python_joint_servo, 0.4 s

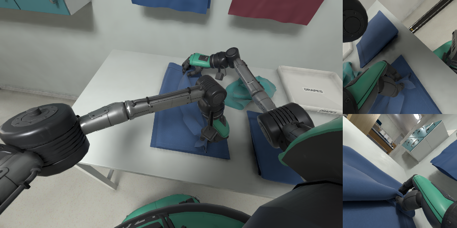R joints 39 32 -10 56 89 -60 -79, 637 -316 31, 35 25 -91, 57 71 41, 0, tips 15 42 122, 18 58 126, 5 56 126, -13 50 122, -28 51 109. L joints 72 -15 -91 74 76 -73 -32, 290 -233 35, 16 28 -95, 48 82 33, 0, tips 14 -40 123, 18 -55 126, 3 -54 126, -13 -48 122, -28 -50 109. Torso joints 264. Base. Head -20 49. Camera 116 -27 508, 54 -23 -81, -34 -94 4
right.servo_j([0.687, 0.565, -0.168, 0.983, 1.554, -1.048, -1.373])
right.gripper.move(0.000)
right.move_thumb(0.015, 0.042, 0.122)
right.move_index(0.018, 0.058, 0.126)
right.move_middle(0.005, 0.056, 0.126)
right.move_ring(-0.013, 0.050, 0.122)
right.move_little(-0.028, 0.051, 0.109)
left.servo_j([1.260, -0.263, -1.588, 1.288, 1.332, -1.282, -0.566])
left.gripper.move(0.000)
left.move_thumb(0.014, -0.040, 0.123)
left.move_index(0.018, -0.055, 0.126)
left.move_middle(0.003, -0.054, 0.126)
left.move_ring(-0.013, -0.048, 0.122)
left.move_little(-0.028, -0.050, 0.109)
torso.move(0.264)
base.move(0.000, 0.000, 0.000)
head.move(-0.351, 0.851)

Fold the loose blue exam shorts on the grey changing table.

right.servo_j([0.694, 0.598, -0.209, 1.028, 1.492, -1.055, -1.296])
right.gripper.move(0.031)
right.move_thumb(0.015, 0.019, 0.125)
right.move_index(0.021, 0.073, 0.126)
right.move_middle(0.004, 0.071, 0.125)
right.move_ring(-0.013, 0.076, 0.122)
right.move_little(-0.029, 0.074, 0.110)
left.servo_j([1.235, -0.235, -1.561, 1.306, 1.348, -1.245, -0.595])
left.gripper.move(0.033)
left.move_thumb(0.015, -0.019, 0.124)
left.move_index(0.021, -0.075, 0.126)
left.move_middle(0.004, -0.074, 0.126)
left.move_ring(-0.014, -0.075, 0.123)
left.move_little(-0.029, -0.074, 0.110)
